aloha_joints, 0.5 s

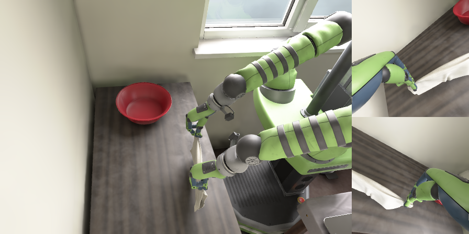R joints -84 62 -63 101 23 32 30, 559 112 962, -8 1 -100, 98 -17 -8, 0, tips 16 31 146, 15 42 144, 6 36 76. L joints 29 17 24 115 -44 21 13, 595 325 961, -8 2 -100, -98 17 8, 0, tips 16 -32 146, 15 -47 144, 6 -36 69. Torso joints 432. Camera 802 678 1703, -18 -66 -73, -98 18 7
[0.510, 0.290, 0.423, 2.005, -0.760, 0.365, 0.235, 0.00, 0.016, -0.032, 0.146, 0.015, -0.047, 0.144, 0.006, -0.036, 0.069, -1.466, 1.085, -1.097, 1.760, 0.406, 0.558, 0.531, 0.00, 0.016, 0.031, 0.146, 0.015, 0.042, 0.144, 0.006, 0.036, 0.076, 0.432]

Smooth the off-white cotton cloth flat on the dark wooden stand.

[0.511, 0.290, 0.423, 2.005, -0.759, 0.365, 0.234, 0.00, 0.016, -0.052, 0.144, 0.018, -0.029, 0.135, 0.007, -0.037, 0.067, -1.466, 1.085, -1.096, 1.760, 0.405, 0.558, 0.531, 0.00, 0.016, 0.052, 0.144, 0.018, 0.026, 0.135, 0.007, 0.036, 0.073, 0.432]
